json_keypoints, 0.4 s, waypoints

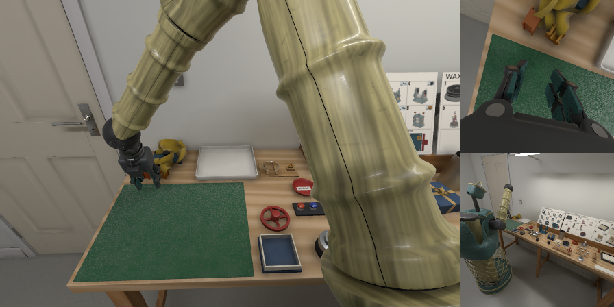R 732 -25 76, 26 -11 -96, -36 -93 1, 46. Base. Head -26 35. Camera 129 -38 568, 73 -36 -58, -44 -90 0
{"arm": {"points": [700.7, -11.1, 190.7, 743.8, 6.3, 75.2, 720.2, -55.5, 76.0]}, "base": [0.0, 0.0, 0.000], "head": [-0.451, 0.618]}

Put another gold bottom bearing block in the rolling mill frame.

{"arm": {"points": [710.5, -22.5, 188.1, 740.7, 3.0, 70.1, 733.1, -62.6, 72.4]}, "base": [0.0, 0.0, -0.001], "head": [-0.449, 0.618]}
